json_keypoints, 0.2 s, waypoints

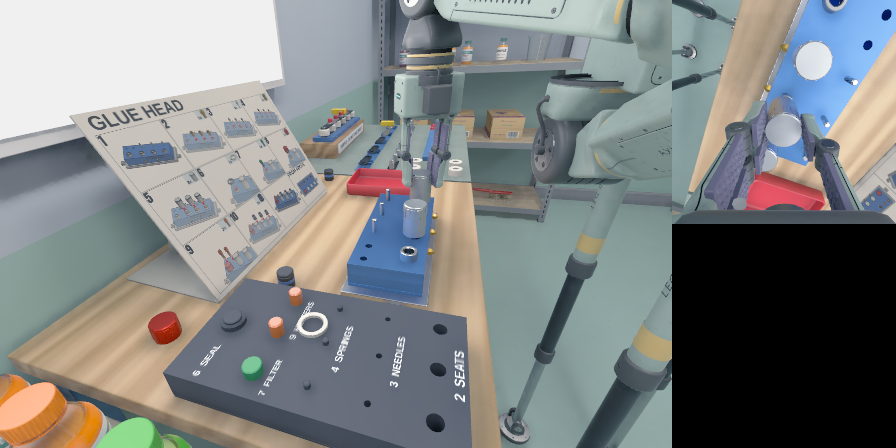R 465 89 93, 0 0 -100, 91 41 0, 32. Base. Camera 434 593 277, 30 -82 -48, -95 -31 -6
{"arm": {"points": [464.5, 89.1, 213.1, 441.0, 78.5, 93.1, 488.2, 99.8, 93.1]}, "base": [0.0, 0.0, 0.000]}

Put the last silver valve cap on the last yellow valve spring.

{"arm": {"points": [461.7, 89.5, 209.3, 445.9, 80.8, 88.7, 485.0, 98.4, 89.9]}, "base": [0.0, 0.1, 0.000]}
